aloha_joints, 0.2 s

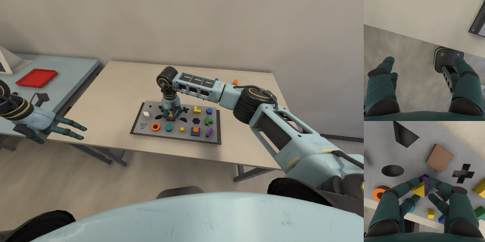R joints 72 9 -81 70 -107 91 -46, 505 -5 46, -4 -1 -100, 26 -96 0, 16, tips 19 -16 131, 19 16 131, -19 16 131, -19 -17 131. L joints 87 91 -83 118 -88 94 -63, 377 399 164, 0 0 -100, 0 -100 0, 112, tips 19 66 131, 19 -66 131, -19 -66 131, -19 66 131. Torso joints 729. Base. Camera 123 -7 560, 55 -7 -83, -13 -99 0
[1.523, 1.593, -1.443, 2.066, -1.533, 1.641, -1.096, 1.00, 0.019, 0.066, 0.131, 0.019, -0.066, 0.131, -0.019, -0.066, 0.131, -0.019, 0.066, 0.131, 1.254, 0.161, -1.412, 1.218, -1.874, 1.582, -0.804, 0.15, 0.019, -0.016, 0.131, 0.019, 0.016, 0.131, -0.019, 0.016, 0.131, -0.019, -0.017, 0.131, 0.729, 0.000, 0.000, 0.000]

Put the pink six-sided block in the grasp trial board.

[1.523, 1.593, -1.443, 2.067, -1.533, 1.641, -1.096, 1.00, 0.019, 0.066, 0.131, 0.019, -0.066, 0.131, -0.019, -0.066, 0.131, -0.019, 0.066, 0.131, 1.276, 0.185, -1.398, 1.260, -1.859, 1.611, -0.786, 0.15, 0.018, -0.016, 0.130, 0.019, 0.016, 0.131, -0.019, 0.015, 0.131, -0.019, -0.016, 0.131, 0.729, 0.000, 0.000, 0.000]
